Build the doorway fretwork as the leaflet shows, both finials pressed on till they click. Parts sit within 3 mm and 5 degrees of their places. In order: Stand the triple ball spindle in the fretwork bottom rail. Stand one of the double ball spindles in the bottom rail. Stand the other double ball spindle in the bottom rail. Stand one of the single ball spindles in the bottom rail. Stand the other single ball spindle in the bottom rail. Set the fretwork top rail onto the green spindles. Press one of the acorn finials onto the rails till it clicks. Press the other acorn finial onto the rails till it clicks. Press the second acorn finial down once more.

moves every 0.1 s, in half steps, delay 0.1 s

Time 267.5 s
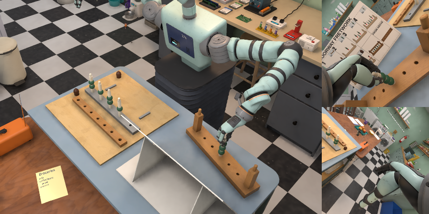C544 R419680615500600501424501435081t513490603i518589604m503590605e477651691 L566725437499600497584503554012t513473605i518448606m503450606e633673506

Lt500502500i500497500m500497500
Lt500503500i500497500m500497500
Lt500506500i500495500m500494500
Lt500508500i500493500m500492500
Lt500506500
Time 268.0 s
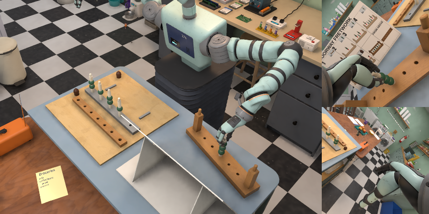C544 R419680615500600501424501435081t513490603i518589604m503590605e477651691 L566725437499600497584503554019t512477605i518444606m503446606e633673506

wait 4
Lt500500499i500501499
hold
hold
hold
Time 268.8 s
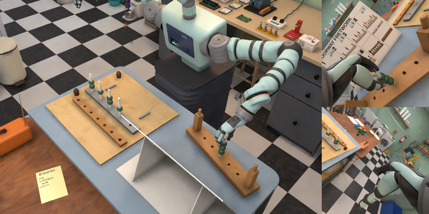C544 R419680615500600501424501435081t513490603i518589604m503590605e477651691 L566725437499600497584503554030t512482604i518440605m503439606e633673506

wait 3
L502484502
L502472502
L502460504
L500450504
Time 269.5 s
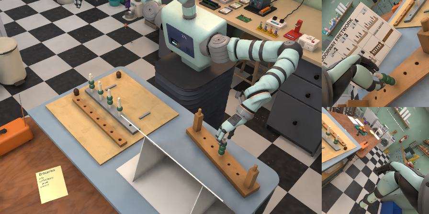C544 R419680615500600501424501435081t513490603i518589604m503590605e477651691 L567722437499600497584503554030t512482604i518440605m503439606e633673507

L498444504500498500500
L492444504
L481448513
L465454526
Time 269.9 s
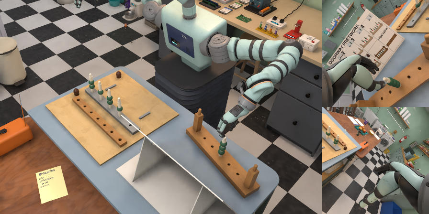C544 R419680615500600501424501435081t513490603i518589604m503590605e477651691 L566711438499600497583503555030t512482604i518440605m503439606e633672507

L452470537500498500500
L440486543
L434492545502498502500
L430492548
